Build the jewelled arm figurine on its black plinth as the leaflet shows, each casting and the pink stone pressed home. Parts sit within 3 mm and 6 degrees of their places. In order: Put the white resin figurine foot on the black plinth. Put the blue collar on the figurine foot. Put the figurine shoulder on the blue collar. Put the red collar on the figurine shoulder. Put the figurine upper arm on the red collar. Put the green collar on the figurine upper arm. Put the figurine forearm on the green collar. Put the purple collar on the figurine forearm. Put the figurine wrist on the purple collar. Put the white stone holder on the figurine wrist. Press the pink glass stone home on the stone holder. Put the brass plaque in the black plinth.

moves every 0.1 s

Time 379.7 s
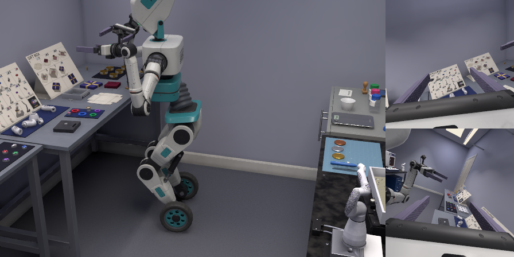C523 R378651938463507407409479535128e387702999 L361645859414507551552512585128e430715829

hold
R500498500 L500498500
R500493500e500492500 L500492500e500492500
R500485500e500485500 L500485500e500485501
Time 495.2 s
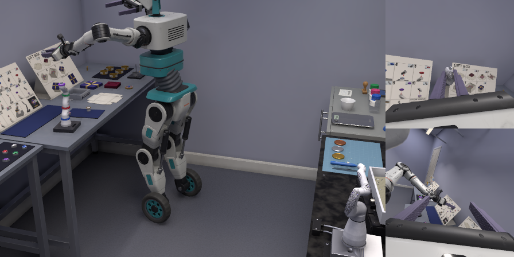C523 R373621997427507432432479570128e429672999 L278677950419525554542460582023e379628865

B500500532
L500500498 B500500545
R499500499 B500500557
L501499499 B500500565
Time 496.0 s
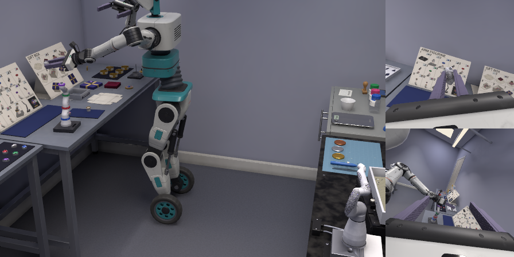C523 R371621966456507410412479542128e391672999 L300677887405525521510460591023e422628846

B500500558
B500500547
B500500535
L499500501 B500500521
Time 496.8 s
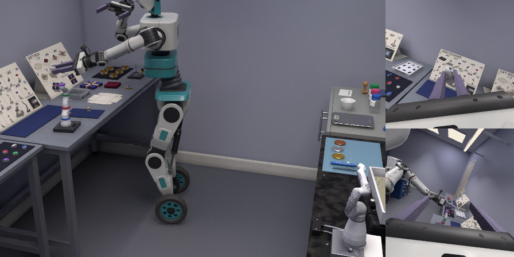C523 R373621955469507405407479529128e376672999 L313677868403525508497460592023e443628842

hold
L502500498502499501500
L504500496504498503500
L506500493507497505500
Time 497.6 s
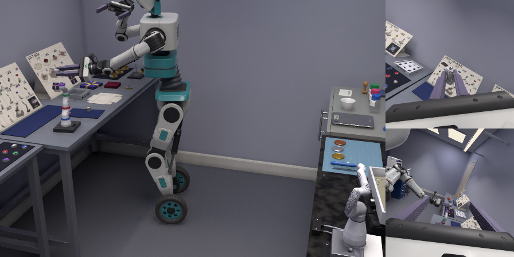C523 R373621954469507405407479529128e376672999 L319678861400508502497440580023e449635841

L511507489512496508500
L508510492509497506500
L505511495505499504500
L502509497
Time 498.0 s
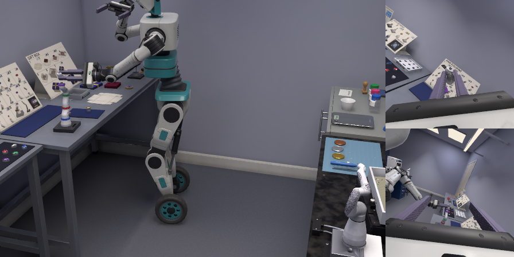C523 R373621954469507405407479529128e376672999 L323682858400500499500431573023e448637841

L500507499
L500504500
L500502500
hold
hold
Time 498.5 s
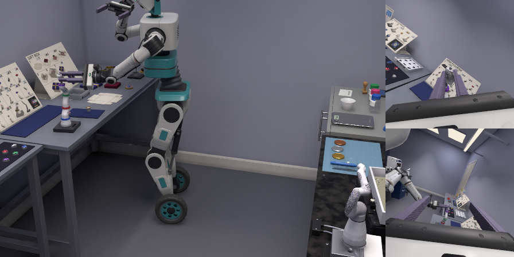C523 R373621954469507405407479529128e376672999 L322684858400500499499431573023e447638840

hold
L499502500
L499504499
L499507499
L499508500499499500500
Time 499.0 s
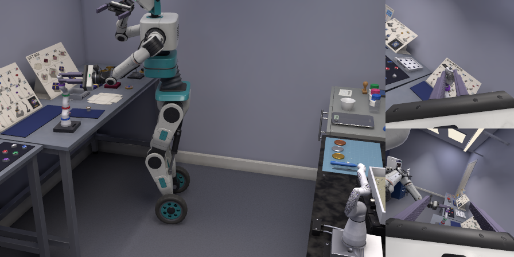C523 R373621954469507405407479529128e376672999 L322685858400500499499431573023e446639840

L500508500
L500506500500500500500
L500503500
L500502500
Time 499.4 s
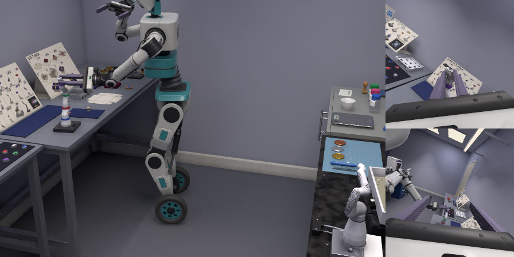C523 R373621954469507405407479529128e376672999 L322687858400499499499432573023e445641840

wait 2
L500506500500500498500
L500511500499500497500
L500515500499500496500
L500518500
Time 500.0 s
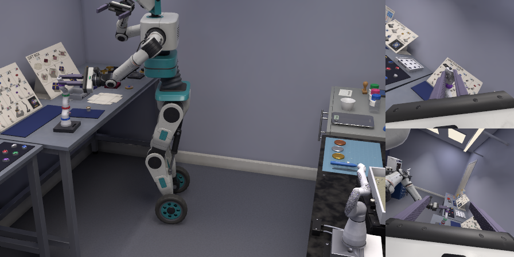C523 R374621955469507405407479529128e376672999 L322688858400499498499432574023e444641840

L500518500
L500518500499500495500
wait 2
L500510500500501497500
L500503500501501498500
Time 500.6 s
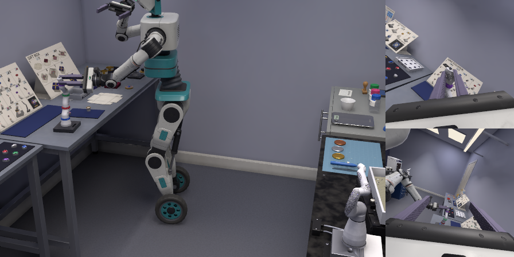C523 R374621955469507405407478529128e376672999 L322688858400499499500432574023e444641840

L500499500501500499500
L500496501
hold
hold
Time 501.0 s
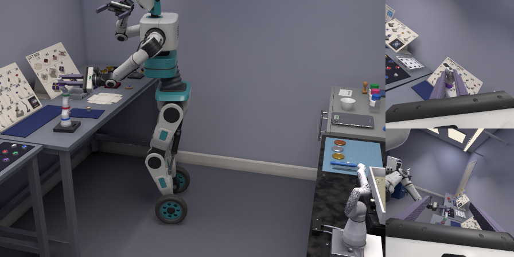C523 R373621954469507405407479529128e376672999 L322688858400500499499432573023e445641840

hold
L500498500500500500511
L500499500
L500500500
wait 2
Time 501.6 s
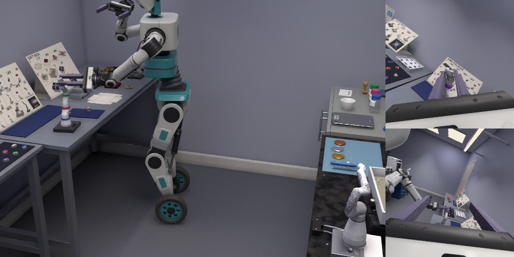C523 R373621954469507405407479529128e376672999 L322687858400499499499432573034e445640840

hold
hold
hold
hold
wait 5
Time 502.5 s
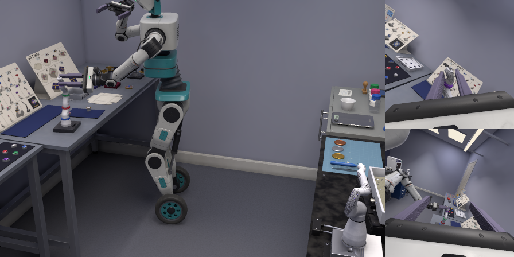C523 R373621954469507405407479529128e376672999 L322688858400500499499432573034e445641840

R498506501500500499500 L503501500500500500506
R494513503499500497500 L507500500
R489523505498499494500 L513499501
R485532507497499492500 L517497503
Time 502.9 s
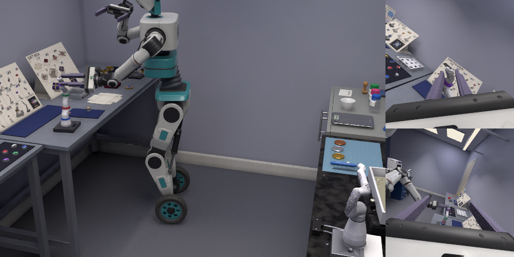C523 R371627955470507405406484529128e379679999 L325688858400500499499432573034e446639840

R481541509496499489500 L517491508
R479546510496499488500 L515483515501501500500
R478549510496499488500 L510477522501502499500
R478549510497499487500 L505475529501505497500
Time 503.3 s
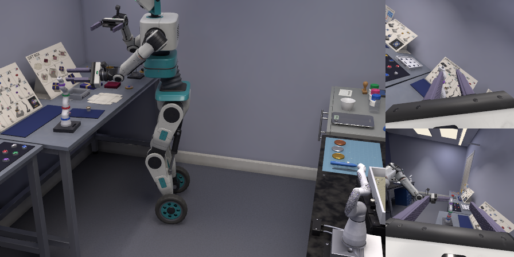C523 R362646959473506404404502528128e394695999 L331681864400501500499431573040e452632842

R477549510497499487500 L502481534501508494500
R477549510497500487500 L501487536501511491500
R477549510497500487500 L501495536501514490500
R478549510497499487500 L503502535501515489500
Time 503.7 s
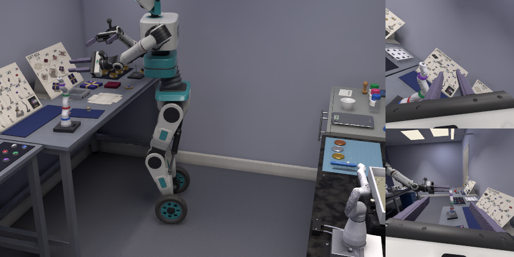C523 R352668964475507403406522526128e407704999 L332675879402513515502430571040e456626845

R478549510497499487500 L504508535500515489500
R477549510497499488500 L505513535498515489500
R477549510498499488500 L505518534498515489500
R478548509498500487500 L506521532497516489500
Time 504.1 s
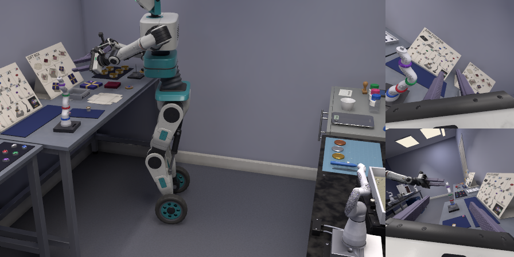C523 R342689968479507403412541522128e413709999 L334680894411529536506431572040e456628844

R480543508498500488500 L507524531496516489500
R484536507498500491500 L508526529495515490500
R488527506499500494500 L509528528494515490500
R492517504500500496500 L510529525493515490500
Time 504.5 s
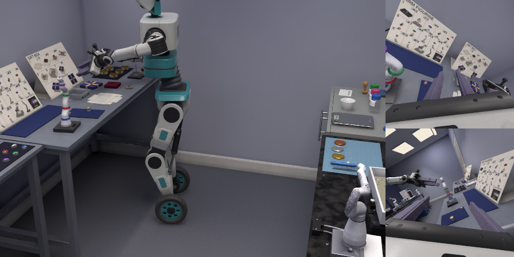C523 R335705971480506402418554520128e414713999 L337692907428545552512434575040e451639841

R496508502500500497500 L510529522492514490500
L510529520492514490500
L510529517491514491500
L509529514490513492500
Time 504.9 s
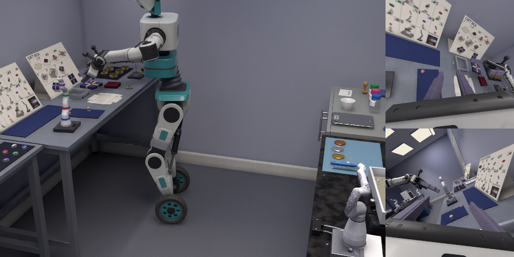C523 R334707972480507402420556520128e414713999 L342704916448561559520442579040e440646839

L509529511489513492500
L508528510488513492500
L507528508488512492500
L506527506487511493500
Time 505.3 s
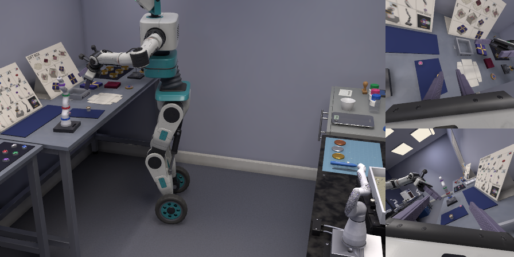C523 R334707972480507402420556520128e414713999 L345717921467577555529453583040e428655841

L505527504486511494500
L503526503486511494500
L501524502486510494500
L500523502485510495500
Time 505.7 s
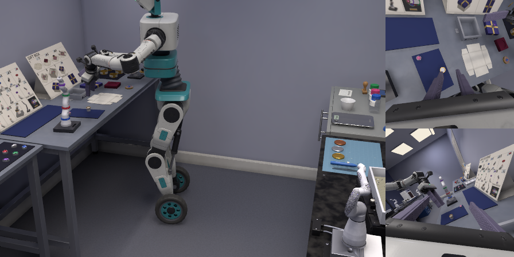C523 R334707972480507402420556520128e414713999 L346728922483589542540467586040e415664845

L498521501484509495500
L497518501484509496500
L495515501484509496500
L493513502484508496500
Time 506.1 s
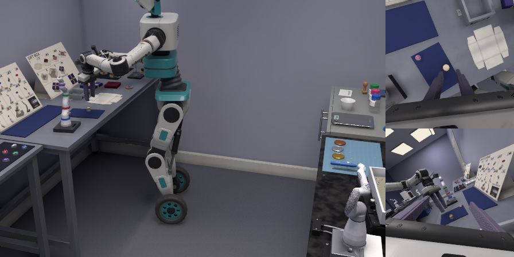C523 R334707972480507402420556520128e414713999 L345737923495598521550484585040e400670854

L493510502485506497500
L494507502487505498500
L495504502490504499500
L496502501494503500500
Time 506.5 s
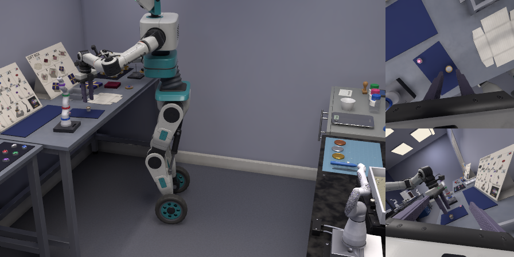C523 R334707972480507402420556520128e414713999 L342740923500600502557498582040e389672863

L498501501497501500500
hold
L500500500500500500500
hold
hold
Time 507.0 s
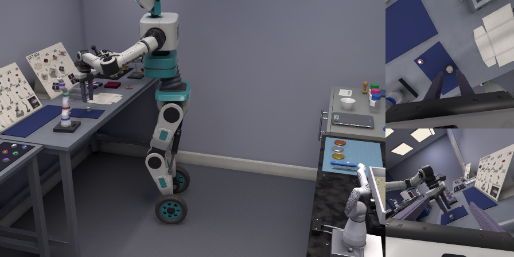C523 R334707972480507402420556520128e414713999 L342740924500600500558500582040e388672865

L500504500
L500509500
L500515500
L500519500501501500500
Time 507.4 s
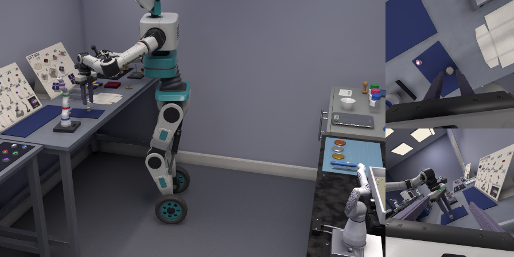C523 R334707972480507402420556520128e414713999 L342745924500600500558500582040e388673865

L500519500
L500517499
L499513500
L500511501
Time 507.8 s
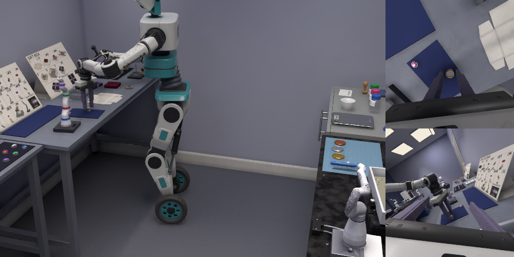C523 R334707972480507402420556520128e414713999 L342752923500600500558500581040e389676865

L500508500
L500505500
L500502500
hold
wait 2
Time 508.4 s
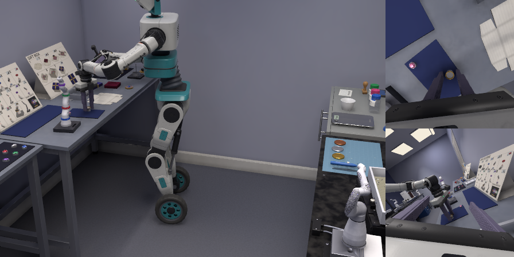C523 R334707972480507402420556520128e414713999 L342754924500600500558500581040e389677866

hold
L500499500
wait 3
L500500500500500500460
hold
hold
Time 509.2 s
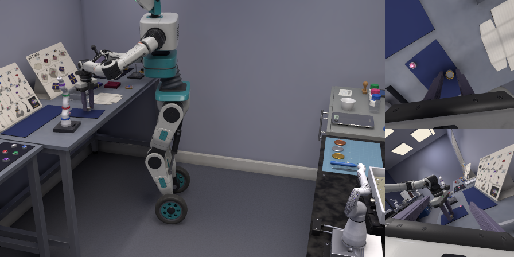C523 R334707972480507402420556520128e414713999 L342754924500600500558500581039e389677866

hold
hold
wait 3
L500496499
L500491499
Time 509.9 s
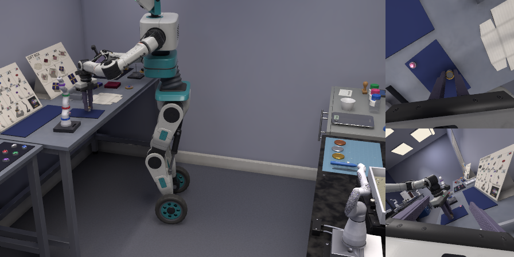C523 R334707972480507402420556520128e414713999 L342753923500600500558500581025e389677866

L500483500501499500500
L501475501503499500500
L503466503506500501500e505484488
L504459503509500501500
